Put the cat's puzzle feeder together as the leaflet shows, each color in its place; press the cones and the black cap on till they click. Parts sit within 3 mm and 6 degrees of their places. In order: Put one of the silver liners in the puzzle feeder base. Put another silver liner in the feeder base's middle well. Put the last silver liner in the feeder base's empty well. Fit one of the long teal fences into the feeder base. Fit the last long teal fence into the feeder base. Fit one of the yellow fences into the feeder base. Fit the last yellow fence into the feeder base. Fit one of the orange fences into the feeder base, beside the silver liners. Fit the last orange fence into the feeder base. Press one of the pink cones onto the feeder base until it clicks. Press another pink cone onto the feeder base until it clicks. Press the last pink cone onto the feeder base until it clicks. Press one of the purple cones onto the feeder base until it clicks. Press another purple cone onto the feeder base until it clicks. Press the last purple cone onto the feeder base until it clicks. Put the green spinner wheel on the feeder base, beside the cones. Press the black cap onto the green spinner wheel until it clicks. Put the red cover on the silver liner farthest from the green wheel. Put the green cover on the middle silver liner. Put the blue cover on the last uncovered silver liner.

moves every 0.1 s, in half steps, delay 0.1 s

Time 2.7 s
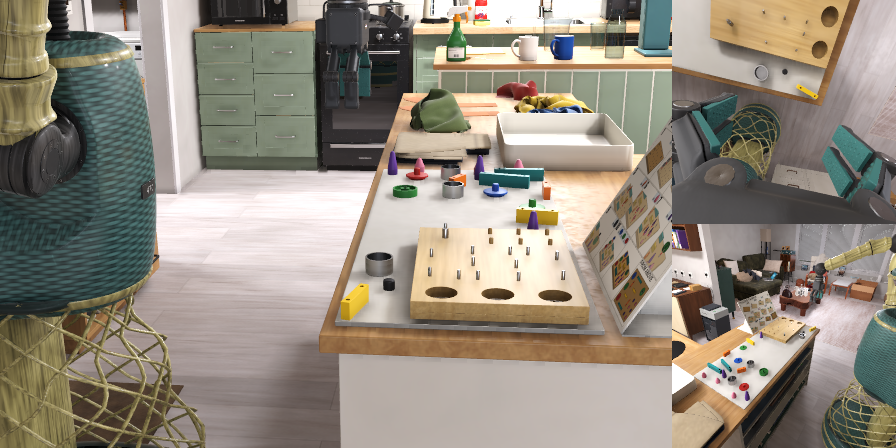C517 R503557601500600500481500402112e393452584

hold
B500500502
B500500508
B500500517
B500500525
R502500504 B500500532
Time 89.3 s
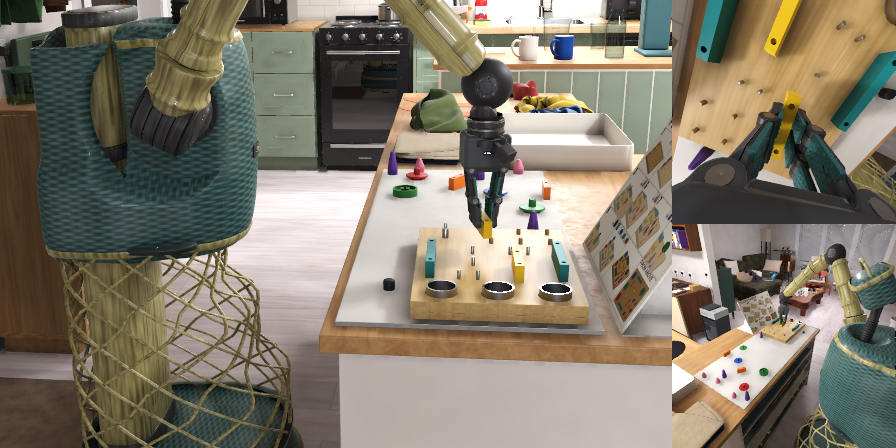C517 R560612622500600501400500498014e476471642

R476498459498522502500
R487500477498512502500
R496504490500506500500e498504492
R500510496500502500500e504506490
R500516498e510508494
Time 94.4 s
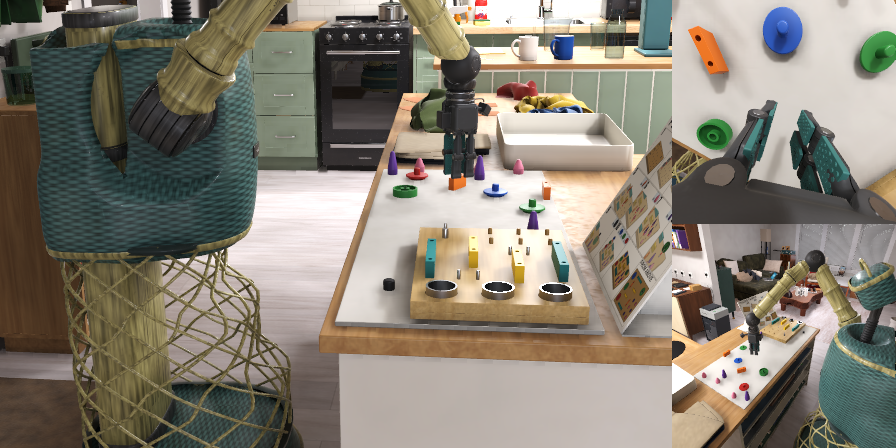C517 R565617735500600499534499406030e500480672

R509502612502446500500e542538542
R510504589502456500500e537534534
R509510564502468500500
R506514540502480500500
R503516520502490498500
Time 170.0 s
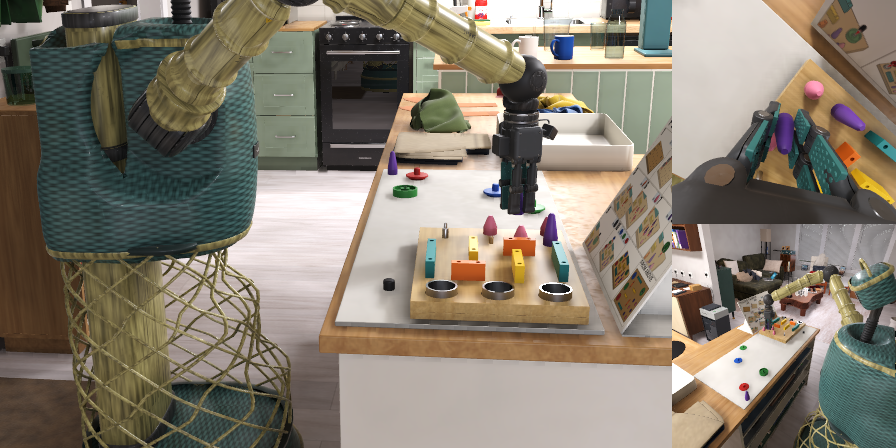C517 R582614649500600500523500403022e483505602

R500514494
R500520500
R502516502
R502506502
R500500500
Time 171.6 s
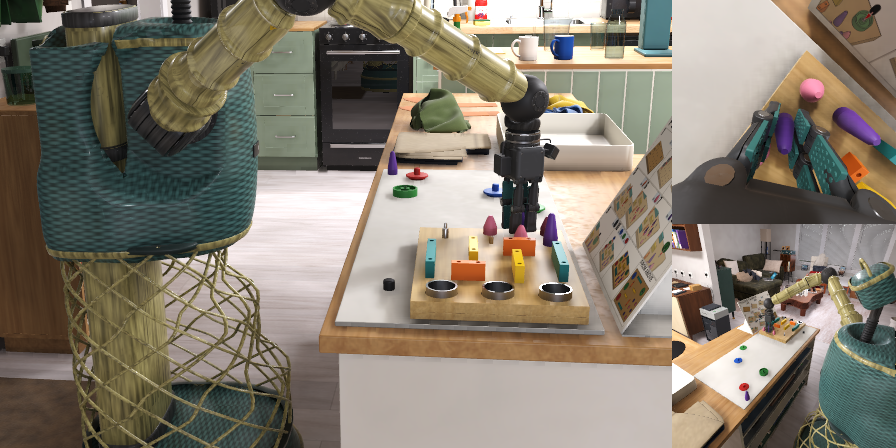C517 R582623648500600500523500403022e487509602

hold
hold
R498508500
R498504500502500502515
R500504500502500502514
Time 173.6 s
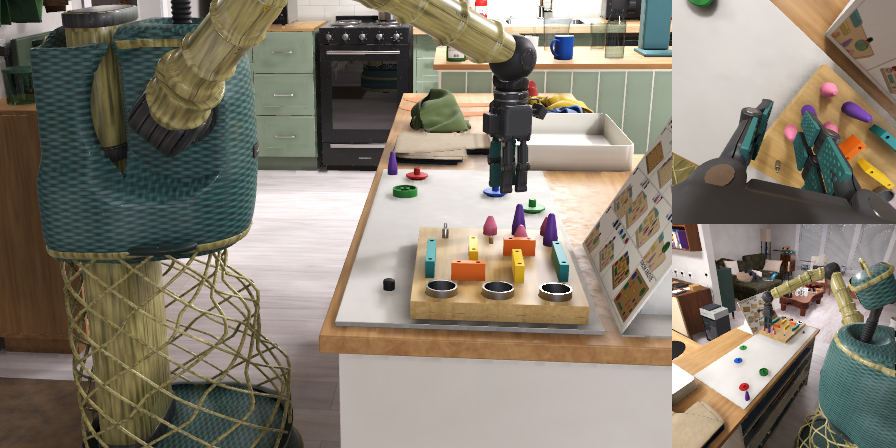C517 R577606665500600500523500403040e483498609

R459500622e522468555
R457502630e525466563
R459502630e527468569
R461502630e529472573
R461506630e531476579
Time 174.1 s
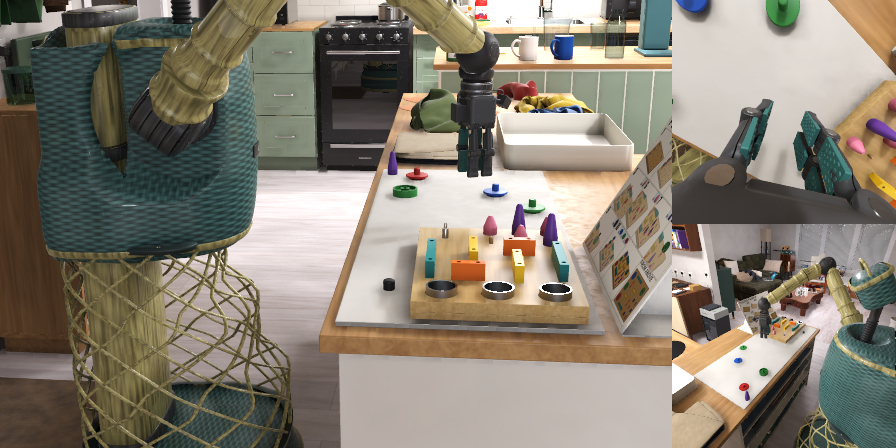C517 R567606696500600499523499403040e488490623

R461512630e535478584
R461510630e532480587
R459506630e528482589
R459504628e524484593
R461502630e522486595
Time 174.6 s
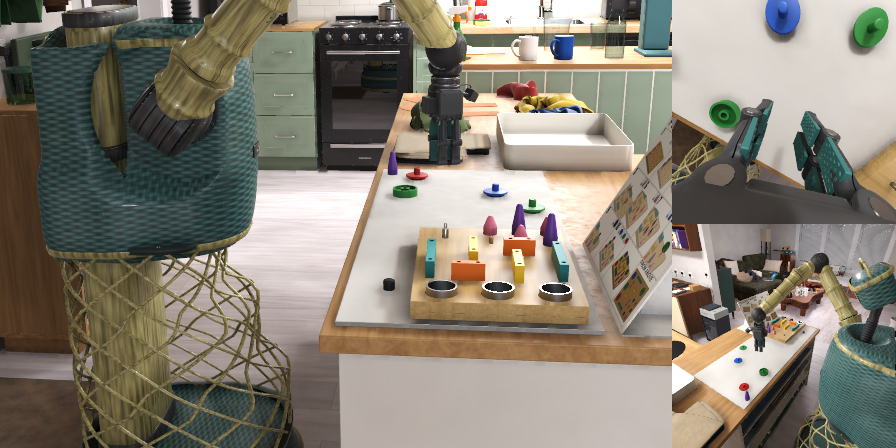C517 R554608735500600499523499403040e498483654

R463498631e518490597
R463496631e516492599
R460496632e514494601
R460500634e512500603
R461502630e508504602
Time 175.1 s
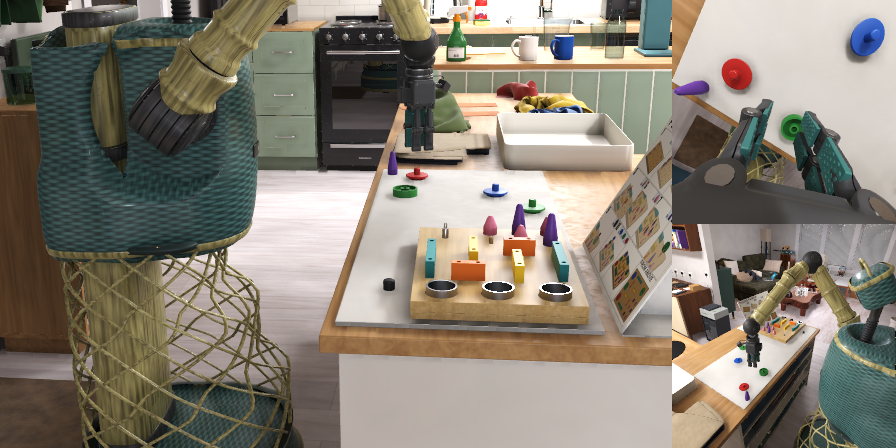C517 R543608771500600499523499403040e502481682

R461502622e504506596
R464502607
R468504593
R477506573
R484510549
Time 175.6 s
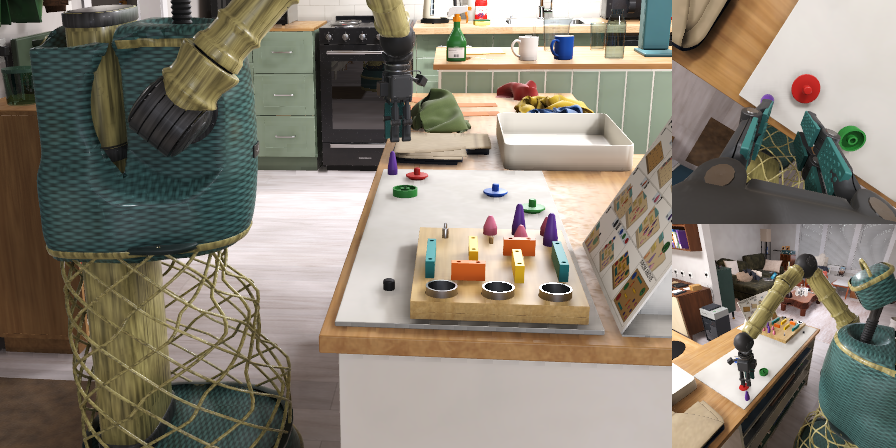C517 R534609798500600499523499403040e501482706

R491514528e509512520
R495520514
R500516504
R502510502
hold
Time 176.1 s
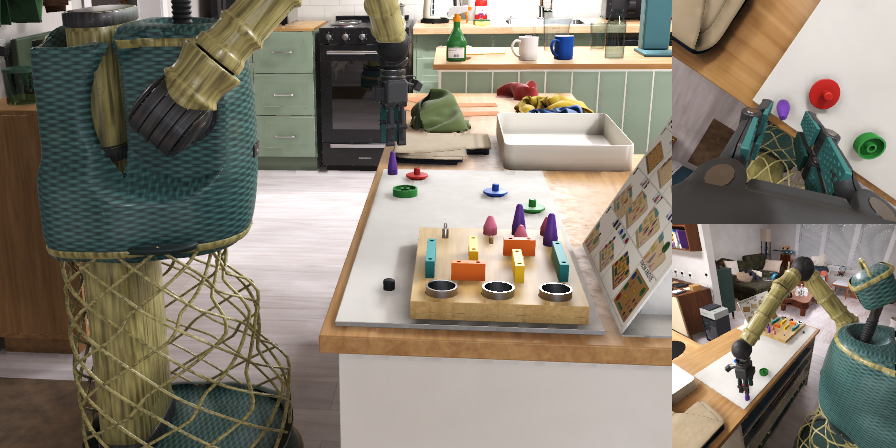C517 R533613802500600500523500403040e503485710

hold
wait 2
R498506500
R498518500
R500542500
R502562502
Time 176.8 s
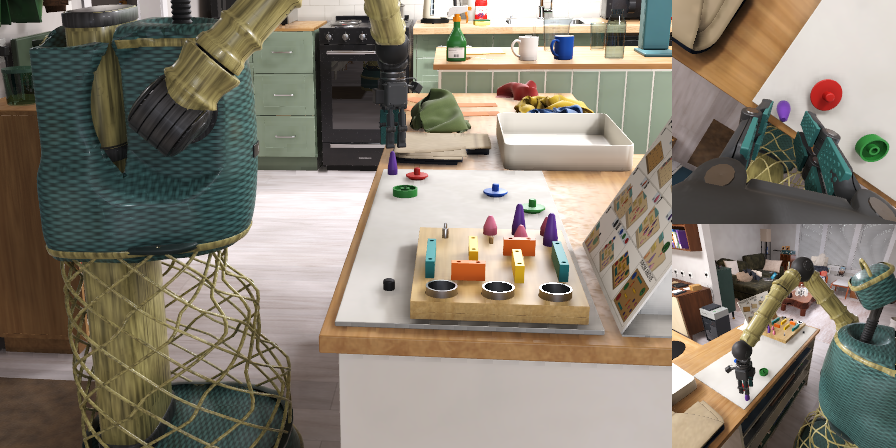C517 R533616802500600500523500403040e504486712

R502568502e521530525
R500560500
R500538498
R498516500
hold
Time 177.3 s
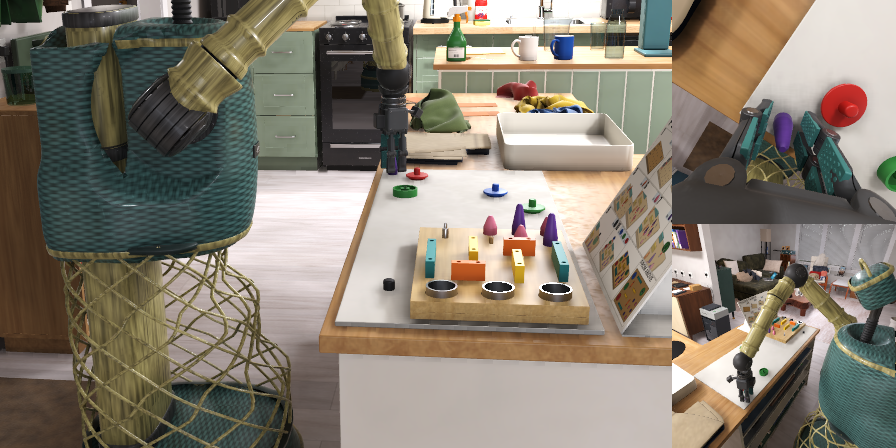C517 R533631803500600500523500403040e508492718

R500500500
hold
R500500500500500500460
hold
hold
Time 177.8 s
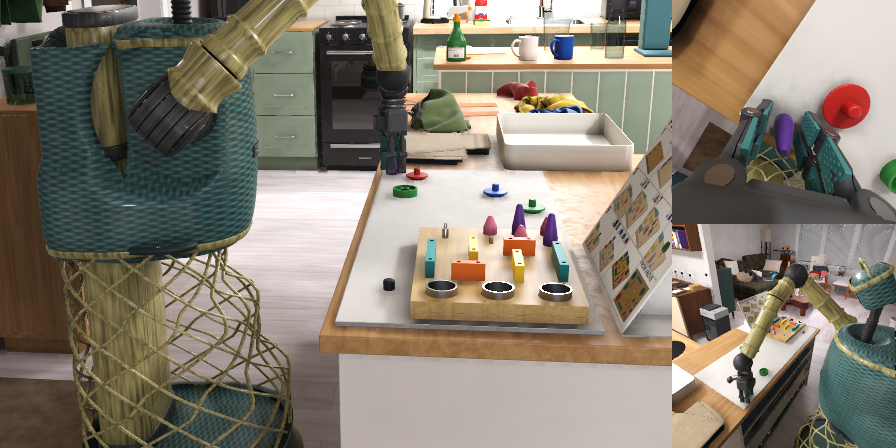C517 R533631803500600500523500403040e508492718

hold
hold
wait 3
R500498498
R500490498
R500478500
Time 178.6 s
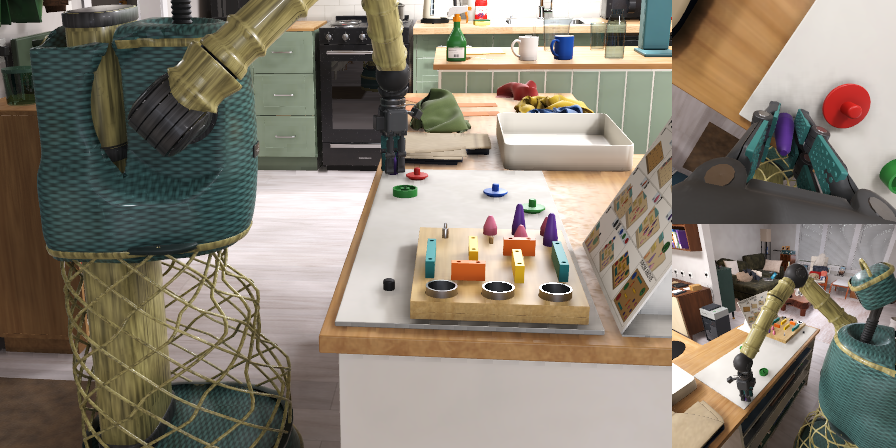C517 R533631802500600500523500403022e507491717

R500466502
R498466502
R498474500
R500486500
R500494500
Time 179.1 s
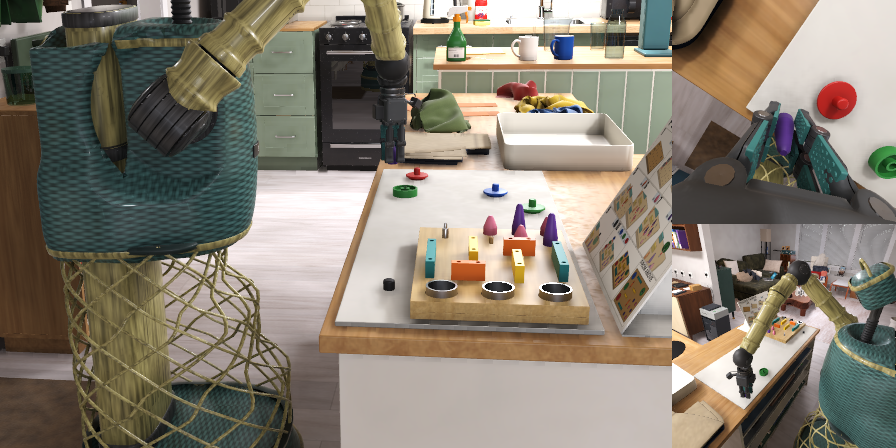C517 R533624803500600500523500403022e505488715

hold
hold
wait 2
R500500498
hold
R500500500
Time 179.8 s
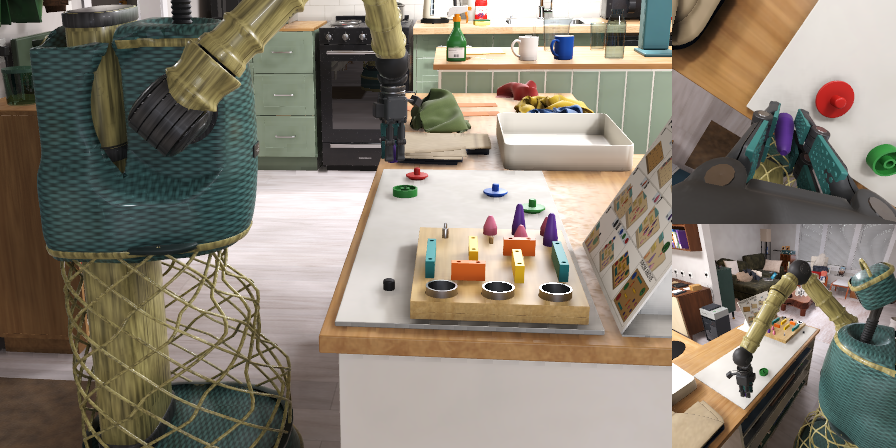C517 R533623802500600500523500403022e505488715

hold
hold
R500494498
R502490492
R505490476e503496472
R508492460
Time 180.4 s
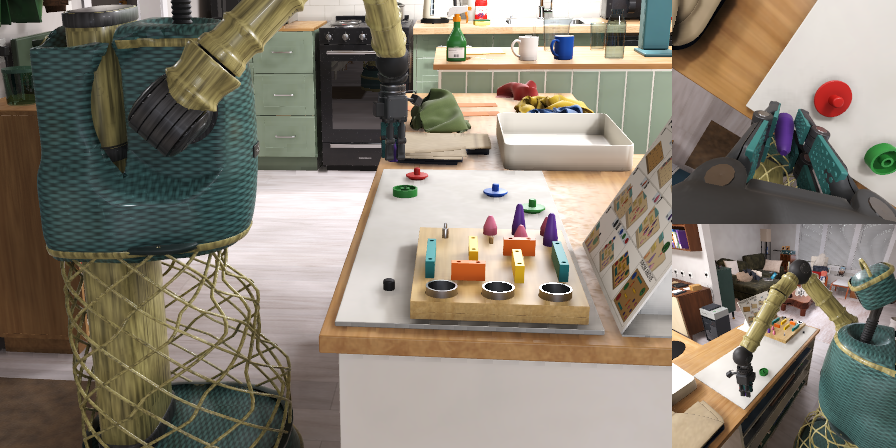C517 R533622801500600500523500403022e505487712

R515490439
R519488417
R522488395e498484408
R525490379e498486394
R527492369e493488390
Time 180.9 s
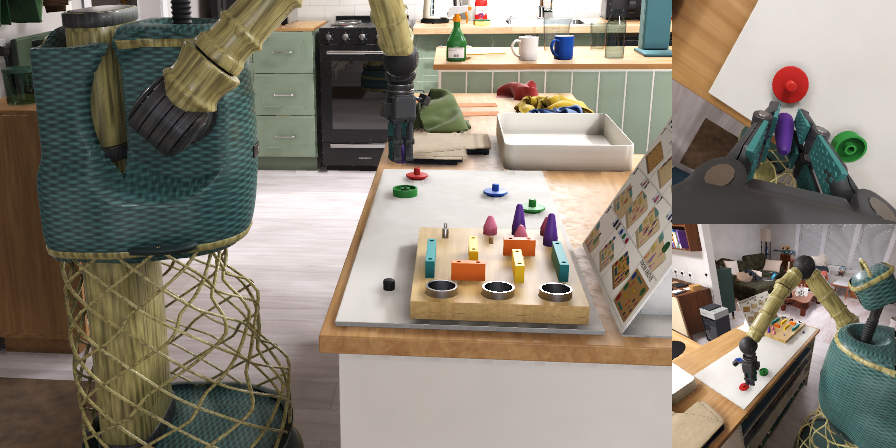C517 R538619779500600500523500403022e504483690

R527492369e487490391
R526492367e481494389
R524490365e475494389
R524486363e469496389
R524482365e463500388
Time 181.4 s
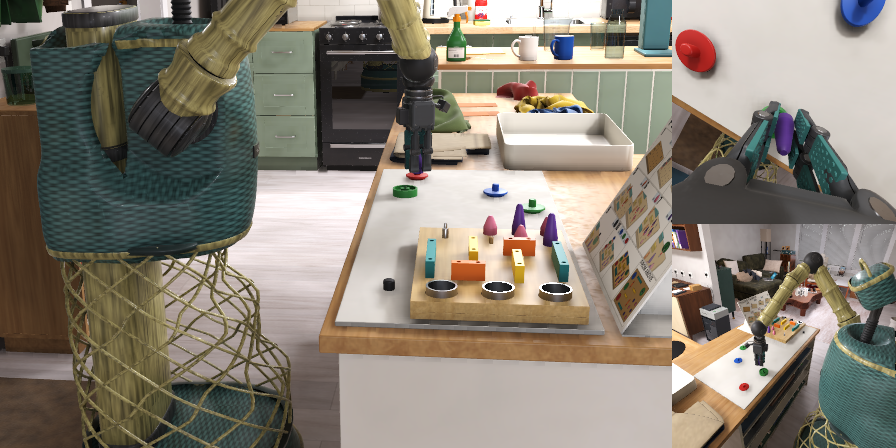C517 R545617746500600501523501403022e500482665

R524486367e460506392
R524492369e460510398
R525494369e460514402
R528492367e456518404
R528490363e452522406
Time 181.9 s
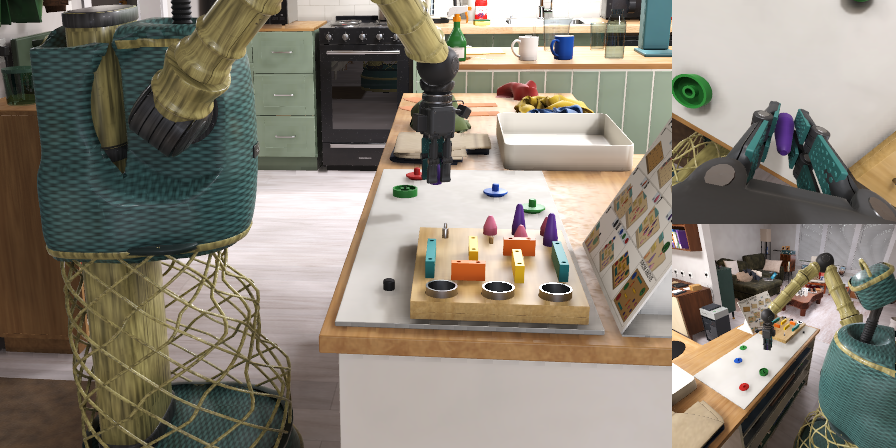C517 R552614706500600501523501403022e487486629

R528488359e448526406
R530488363e451526418
R531490373e457526430
R529492373e459530434
R525492373e457530438
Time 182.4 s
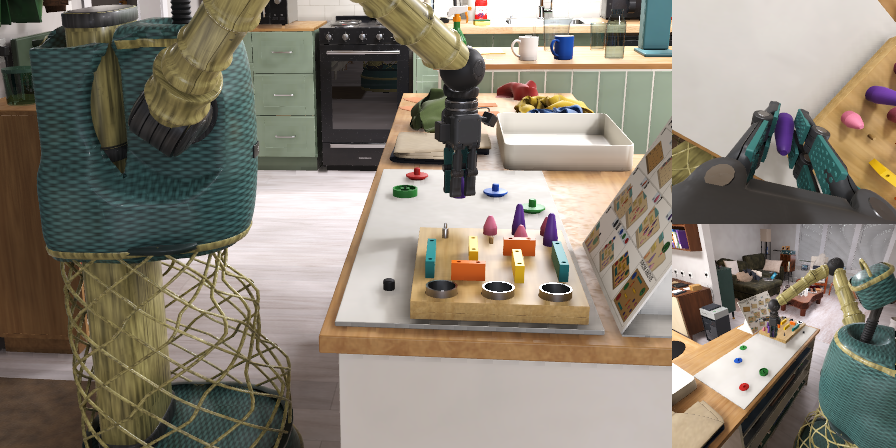C517 R559612672500600501523501403022e476492609

R525488379e460528446
R525486391e468524457
R522492413e479520469
R519500435
R514514459
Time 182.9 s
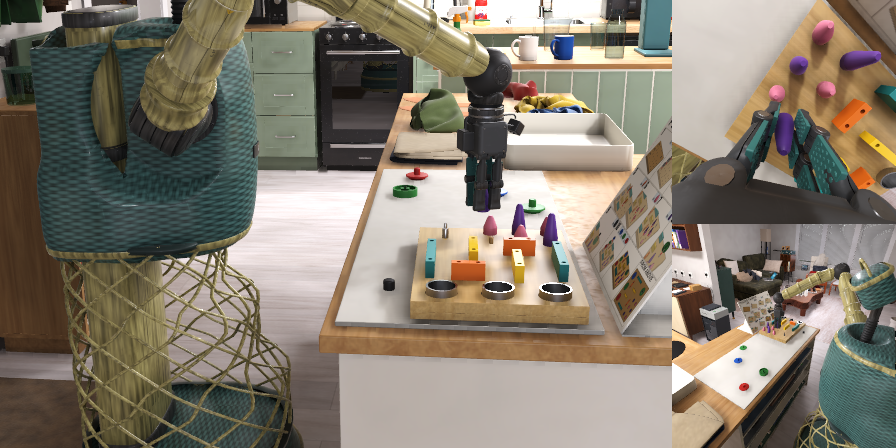C517 R565610642500600501523501403022e467501595

R507528478
R504534492
R504530498
R504518500
hold
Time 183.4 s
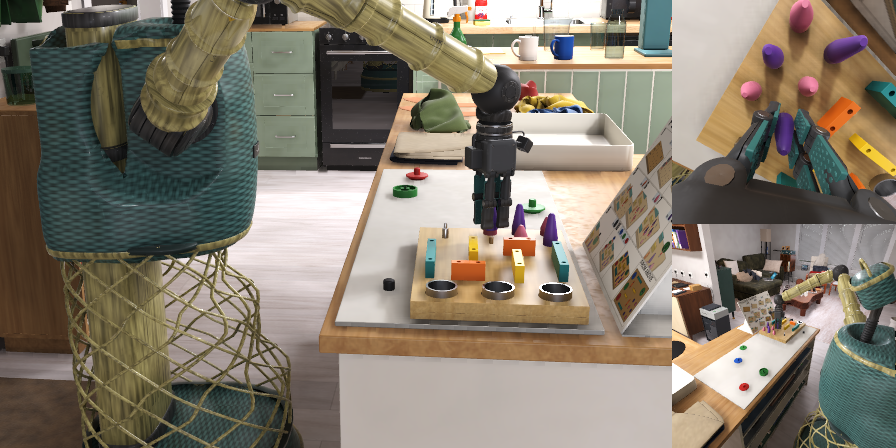C517 R567617635500600500523500403022e469504594

hold
R500498502
hold
hold
hold
hold
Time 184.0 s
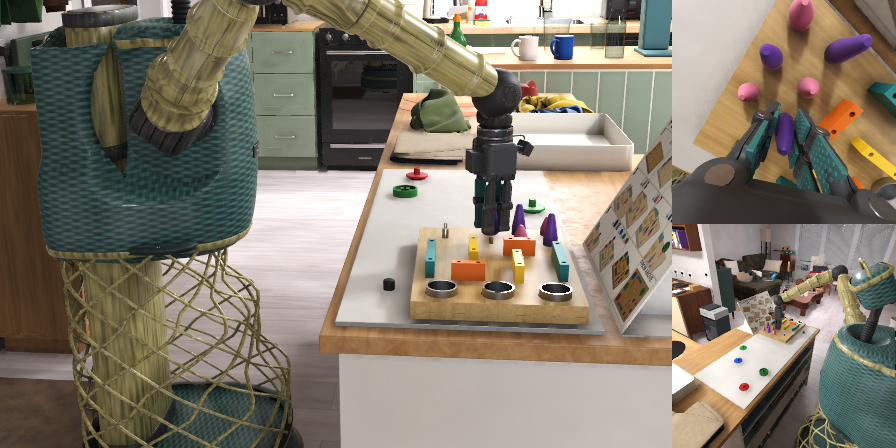C517 R567618635500600500523500403022e469504594

hold
R500498502
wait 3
R502504502
R502508502
R500514504e506512494
R500518504e506512494
R500522502
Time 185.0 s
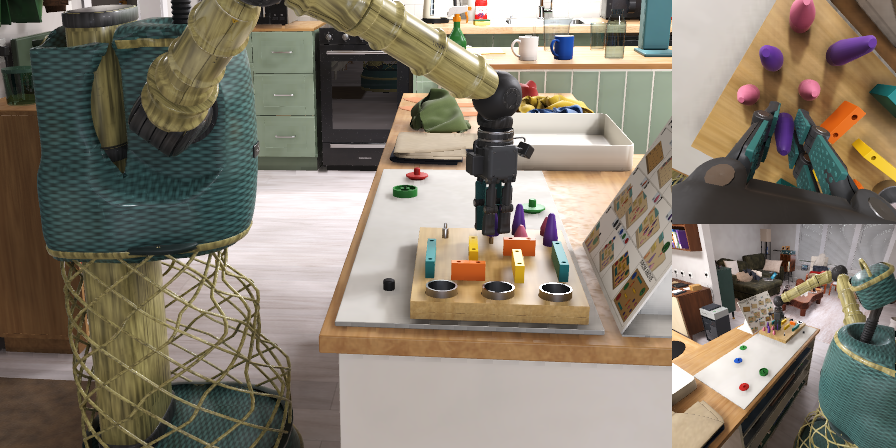C517 R568619636500600500523500403022e470505593

R500522502
R500522502
R500516502
R500516502
hold
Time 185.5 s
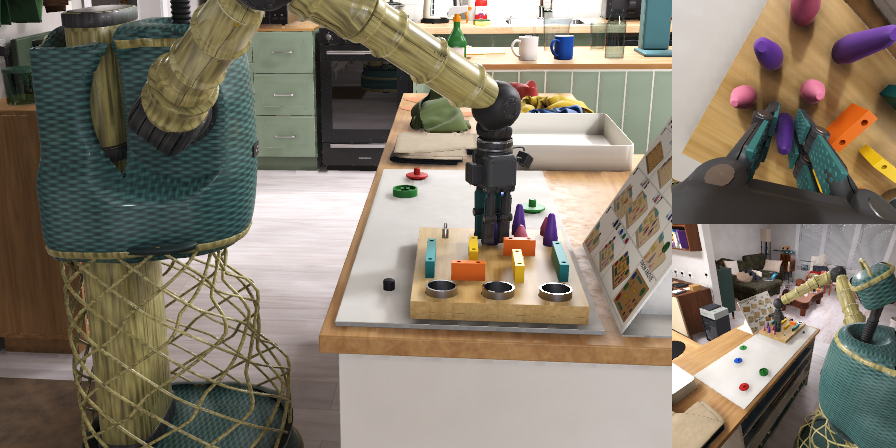C517 R567623636500600499523499403022e472506594

hold
R500510502
R500504502502500500515
R500504502502500500514
hold
hold
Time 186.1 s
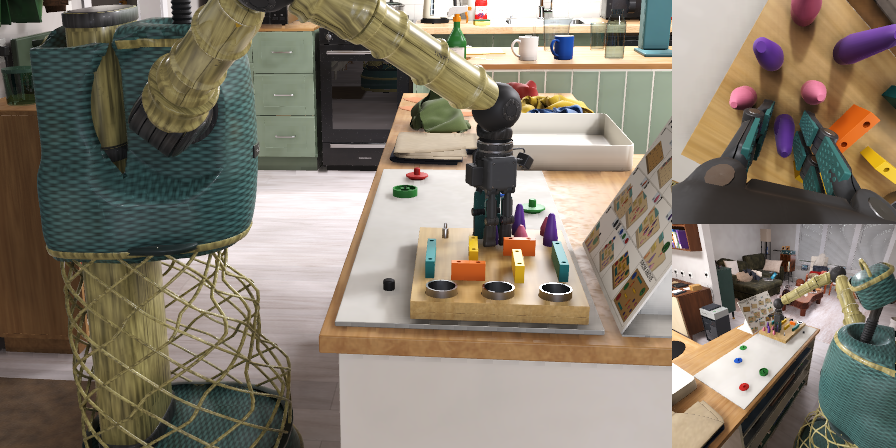C517 R568624636500600500523500403036e472507593

R500496502
R500492502
R500484500
R498462500
R498440500e476484497
